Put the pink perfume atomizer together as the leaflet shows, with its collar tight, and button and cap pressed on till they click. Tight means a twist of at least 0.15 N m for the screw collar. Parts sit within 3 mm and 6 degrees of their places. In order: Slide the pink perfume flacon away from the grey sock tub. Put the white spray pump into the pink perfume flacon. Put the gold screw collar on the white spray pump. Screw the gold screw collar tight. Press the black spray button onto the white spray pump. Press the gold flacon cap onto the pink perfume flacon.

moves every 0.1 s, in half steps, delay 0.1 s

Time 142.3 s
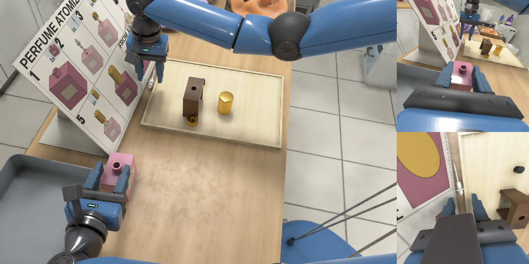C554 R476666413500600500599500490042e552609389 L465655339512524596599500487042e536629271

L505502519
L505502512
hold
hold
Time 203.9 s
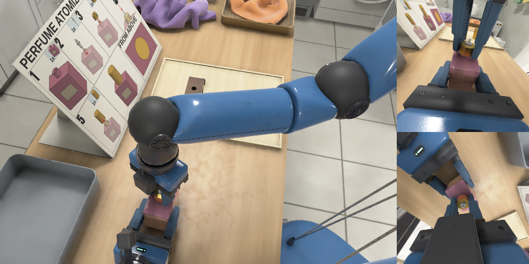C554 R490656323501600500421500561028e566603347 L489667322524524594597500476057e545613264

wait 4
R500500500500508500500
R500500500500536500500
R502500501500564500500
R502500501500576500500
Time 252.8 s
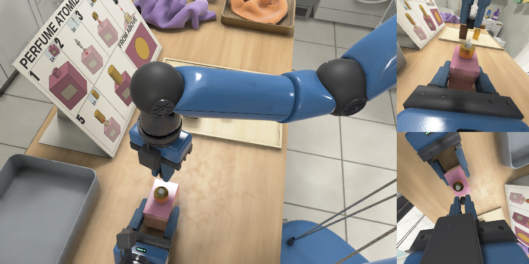C554 R491646328501600500411500545014e566604350 L489667321524524594597500476057e545613264

R495504476
R496504484500496500500
R496502491
R499500495
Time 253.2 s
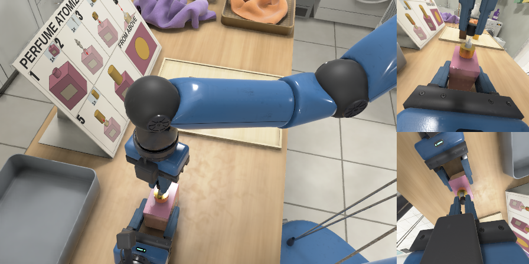C554 R490647324501600501409500541014e565602347 L489667321524524594597500476057e545613264

R500500496
R500500496499498502500
hold
R500500500500500500500
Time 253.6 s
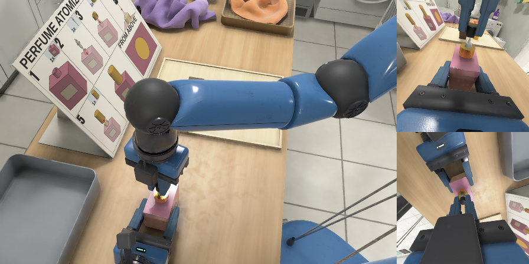C554 R489647323500600500409500541014e565602347 L489667321524524594597500476057e545613264

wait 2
R502500501
R503502502
hold
R502502501
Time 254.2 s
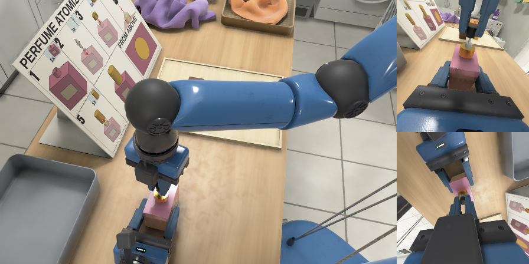C554 R490648323500600500409500541014e565602347 L489667321524524594597500476057e545613264

R502502501
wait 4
R502500501
R502502501
R503502499
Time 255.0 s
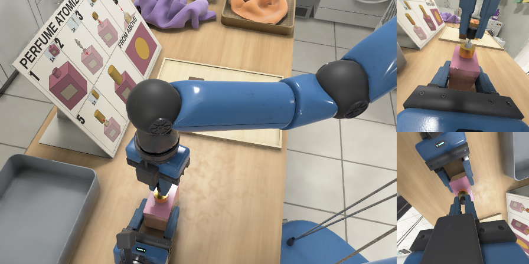C554 R490648323500600500409500541014e565602347 L489667321524524594597500476057e545613264

R501502498
hold
R500502500
R500502500
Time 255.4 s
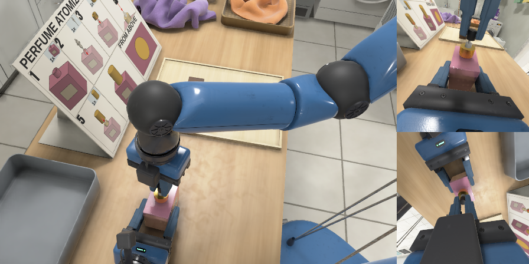C554 R490649323500600500409500541014e565602347 L489667321524524594597500476057e545613264

R500502500
R500502500
hold
R500502500
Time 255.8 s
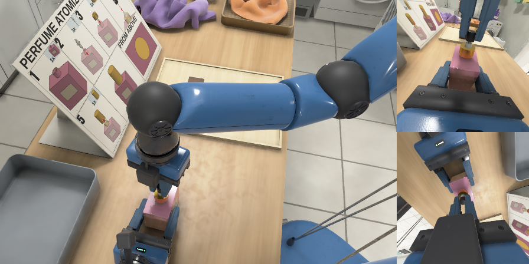C554 R490649323500600500409500541014e565602347 L489667321524524594597500476057e545613264

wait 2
R502500501
hold
R500502500
R500502500
hold
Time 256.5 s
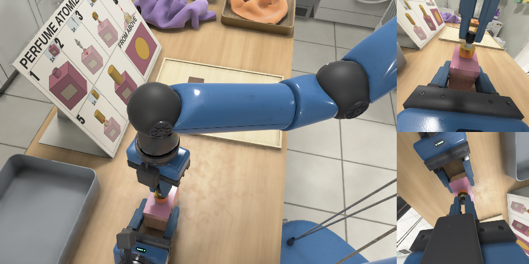C554 R490650323500600500409500541014e565602347 L489667321524524594597500476057e545613264

R500504500
R500506500
hold
R499508502
hold
R499510502
hold
R500510500
R500512500
hold
R500514500
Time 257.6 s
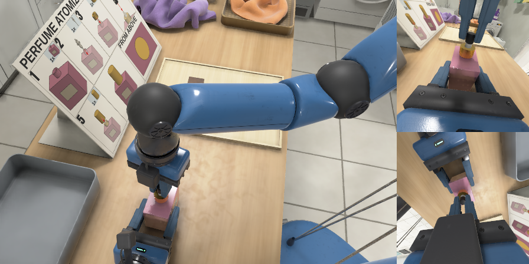C554 R490650323500600500409500541014e565602347 L489667321524524594597500476057e545613264

hold
R500500500 L498500499
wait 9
R503500499
R503498499
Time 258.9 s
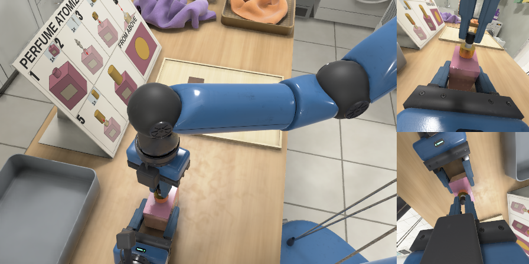C554 R490650323500600500409500541014e565603347 L489667321524524594597500476057e545613264

hold
R500500500500500500500 L500500500
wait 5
R500500500500500500515
hold
hold
hold
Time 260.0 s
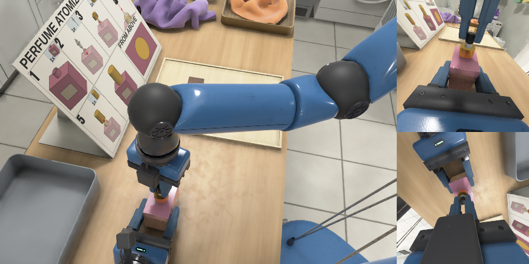C554 R490650323500600500409500541014e566603347 L489667321524524594597500475057e545613264

hold
hold
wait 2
R501498503
R501496505
